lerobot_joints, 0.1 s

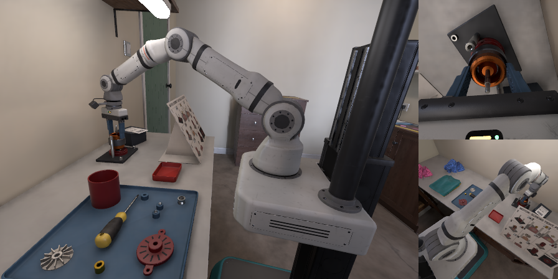R joints 10 55 64 0 61 -88, 742 -125 884, 0 0 -100, 98 -22 0, 58. Torso joints 484. Base. Camera 156 613 1164, 19 -93 -31, -97 -22 6
{"j1.pos": 10.3, "j2.pos": 55.1, "j3.pos": 63.6, "j4.pos": -0.3, "j5.pos": 61.3, "j6.pos": -87.6, "grip.pos": 53, "t1.pos": 484.2, "forward.pos": 0.0, "left.pos": 0.0, "turn_left.pos": 0.0}

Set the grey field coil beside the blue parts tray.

{"j1.pos": 10.3, "j2.pos": 54.5, "j3.pos": 63.7, "j4.pos": -0.3, "j5.pos": 61.9, "j6.pos": -87.6, "grip.pos": 44, "t1.pos": 484.4, "forward.pos": 0.0, "left.pos": 0.0, "turn_left.pos": 0.0}
